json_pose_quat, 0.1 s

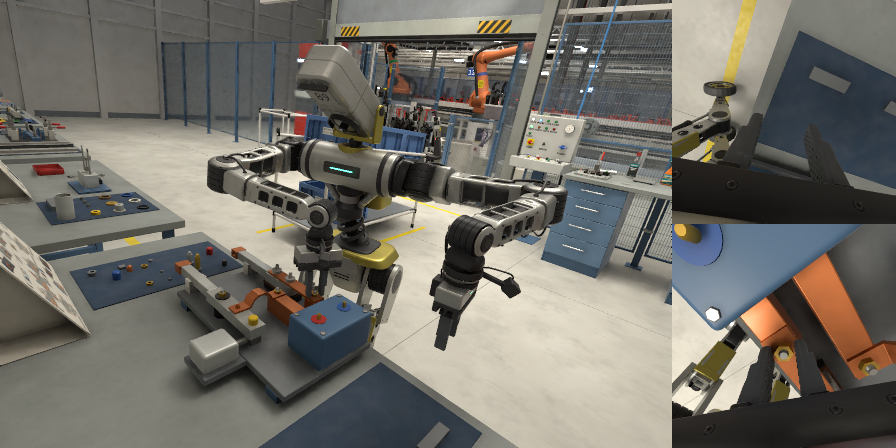R 318 72 103, 0 0 -100, 80 -60 0, 23. L 389 413 167, 0 0 -100, 100 -9 0, 45. Base. Camera 1031 489 588, -83 -44 -34, -50 86 10
{"right": {"position": [0.318, 0.072, 0.103], "rotation": [0.001, -0.894, -0.449, 0.001], "gripper": 0.023}, "left": {"position": [0.389, 0.413, 0.167], "rotation": [0.000, -0.739, -0.674, 0.002], "gripper": 0.045}, "base": [0.000, 0.000, 0.000]}

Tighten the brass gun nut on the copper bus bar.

{"right": {"rotation": [0.001, -0.856, -0.517, 0.001], "gripper": 0.012}, "left": {"rotation": [0.000, -0.739, -0.673, 0.002]}}
